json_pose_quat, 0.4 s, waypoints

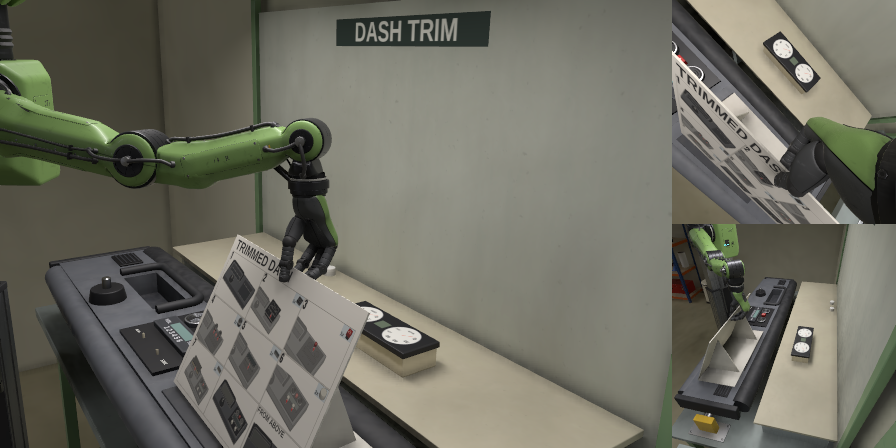R 643 -336 1151, -41 -47 -78, 61 50 -62, 0, tips 14 36 124, 18 50 125, 4 49 124, -12 46 121. Base. Camera 697 -1280 1505, 2 96 -27, 100 -2 1
{"arm": {"position": [0.643, -0.336, 1.151], "rotation": [0.097, -0.388, -0.859, 0.318], "gripper": 0.000, "thumb": [0.014, 0.036, 0.124], "index": [0.018, 0.050, 0.125], "middle": [0.004, 0.049, 0.124], "ring": [-0.012, 0.046, 0.121]}, "base": [0.000, 0.000, 0.000]}

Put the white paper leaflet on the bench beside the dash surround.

{"arm": {"position": [0.642, -0.336, 1.150], "rotation": [0.100, -0.387, -0.858, 0.323], "gripper": 0.012, "thumb": [0.015, 0.029, 0.124], "index": [0.021, 0.061, 0.125], "middle": [0.004, 0.059, 0.124], "ring": [-0.012, 0.055, 0.121]}}
